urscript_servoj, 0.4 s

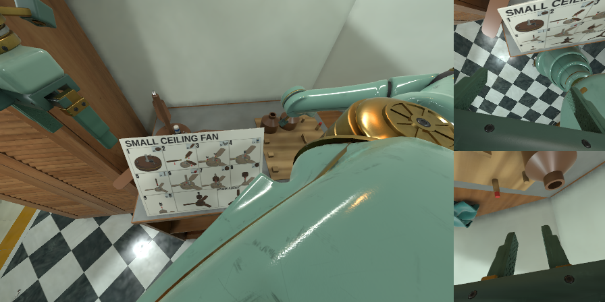R joints 101 110 -124 125 54 -112 -25, 229 -657 987, 1 -83 -55, 100 1 0, 34. L joints 121 12 -89 92 154 -117 58, 404 -4 1208, 0 0 -100, -89 -46 0, 110. Torso joints 367. Base. Head -46 54. Camera 106 -52 1394, 40 -42 -81, -72 -70 0
servoj([1.7550, 1.9252, -2.1727, 2.1776, 0.9494, -1.9462, -0.4306]) # right
rq_move(176) # right
servoj([2.1049, 0.2024, -1.5527, 1.6090, 2.6835, -2.0345, 1.0116]) # left
rq_move(0) # left
set_torso([0.367])
set_base([0.000, 0.000, 0.0000])
set_head([-0.8002, 0.9503])

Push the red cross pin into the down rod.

servoj([1.5331, 1.9703, -2.2946, 1.9984, 0.4649, -1.6212, -0.3287]) # right
servoj([2.1049, 0.2011, -1.5532, 1.6060, 2.6839, -2.0359, 1.0106]) # left
